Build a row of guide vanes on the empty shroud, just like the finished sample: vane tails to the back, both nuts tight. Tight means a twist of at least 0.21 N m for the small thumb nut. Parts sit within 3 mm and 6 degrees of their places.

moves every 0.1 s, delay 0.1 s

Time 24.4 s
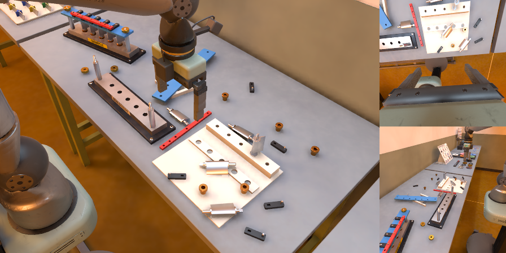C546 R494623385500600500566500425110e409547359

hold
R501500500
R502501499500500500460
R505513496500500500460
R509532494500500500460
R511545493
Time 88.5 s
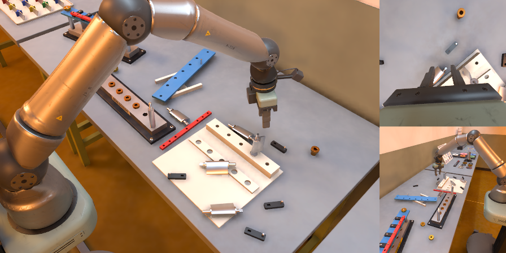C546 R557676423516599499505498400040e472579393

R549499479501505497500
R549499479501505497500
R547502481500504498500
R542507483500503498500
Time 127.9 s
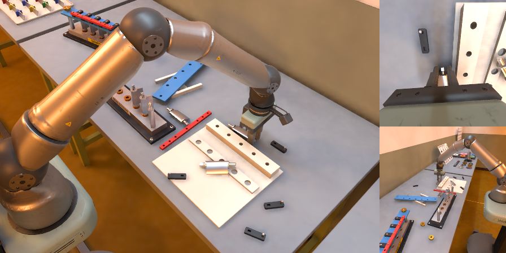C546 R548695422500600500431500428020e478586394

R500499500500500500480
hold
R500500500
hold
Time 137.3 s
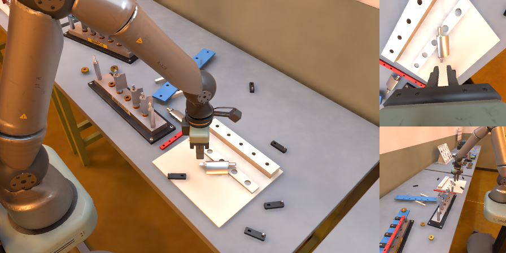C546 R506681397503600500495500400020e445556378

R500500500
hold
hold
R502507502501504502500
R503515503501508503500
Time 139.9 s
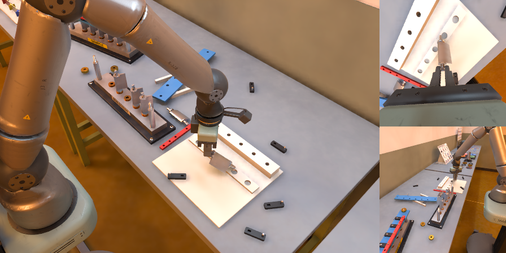C546 R512678397500600500488500401010e449557378

R521483497
R523485497
R522486498
R520486498
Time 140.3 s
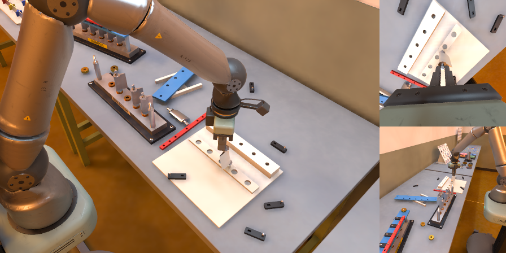C546 R521670395500600500488500401010e450558377

R512485498
R504485499
R500489500
hold
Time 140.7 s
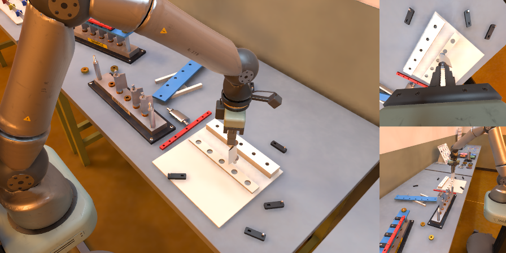C546 R526664395500600500488500401010e451558377

hold
hold
R499492502500499500490
R496484504500496500500
R485480513499486500500
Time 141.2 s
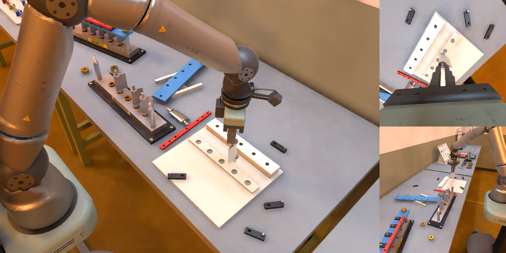C546 R525663395500600500488500401010e450558376

R474480522499476500500
R467483528499469500500
R465486531499466500500
R464488532498465499500
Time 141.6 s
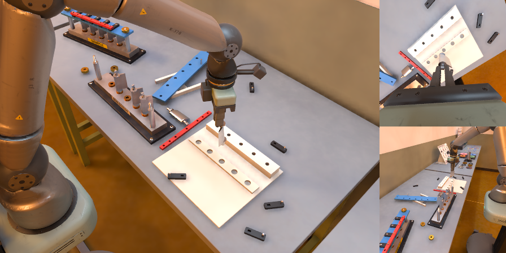C546 R515654404500600499522499402009e441553375

R463488532498465499500
R463487532499465500500
R464487532499465501500
R464488532498465501500
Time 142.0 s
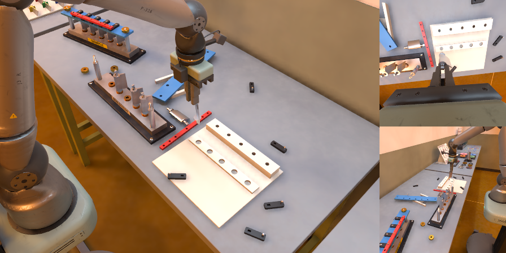C546 R499649418503600497569496428009e430550374

R464488533498465500500
R463487532498465500500
R463487532498465500500
R464488532498465501500
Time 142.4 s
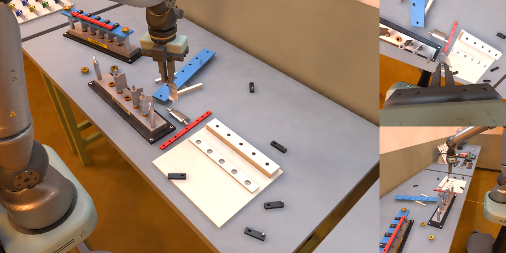C546 R482643433504600496597495476009e424549374

R464488532497465501500
R464488532497465501500
R464490532497466501500
R464497532498466501500
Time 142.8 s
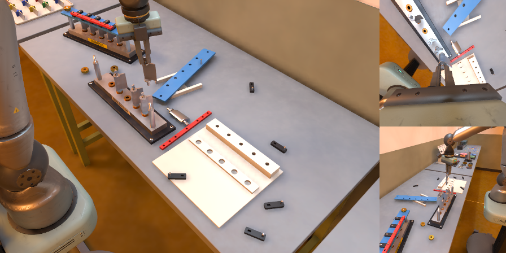C546 R466638447506600494595496531009e421549376

R465506531498466501500
R471522526498472500500
R479536519499480500500
R488544511499488501500
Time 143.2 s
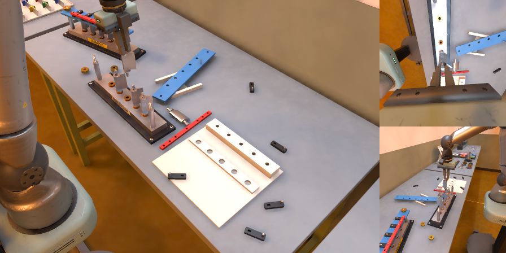C546 R451641460508599494569499572009e423550383

R495545504
R499537501500499500500
R500524500
R500511500
